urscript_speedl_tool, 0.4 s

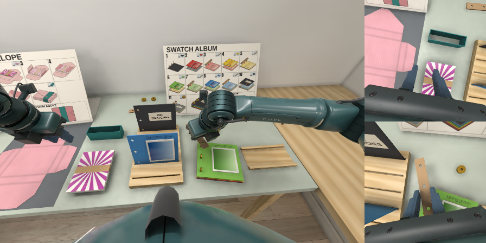R 59 414 345, -14 92 36, 91 -3 41, 23. L -362 359 287, -3 95 31, 100 2 4, 34. Base. Head -5 45. Camera 491, 0 71 71, 100 0 0

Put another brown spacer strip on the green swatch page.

speedl(in_tool([-0.143, -0.050, -0.051, -0.41, 0.27, 0.98]), a=5) # right
rq_move(255) # right
speedl(in_tool([0.000, 0.000, 0.000, 0.00, 0.00, 0.00]), a=5) # left
rq_move(177) # left
set_base([0.000, 0.000, 0.000])
set_head([0.00, 0.00])
